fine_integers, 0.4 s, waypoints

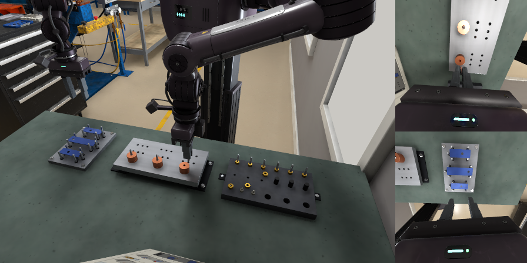R 403 -284 183, 0 0 -100, 34 -94 0, 34. L 405 130 109, 0 0 -100, -97 -25 0, 5. Base. Camera 824 395 571, -69 -38 -61, -49 87 0
40295,-28389,18303,-30935,-5411,21,3427,40503,13037,10948,24815,-19227,7,494,0,0,0

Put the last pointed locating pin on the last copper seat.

40284,-28344,18296,-30949,-5416,27,3427,41026,11905,9842,24670,-19437,31,0,-8,9,0
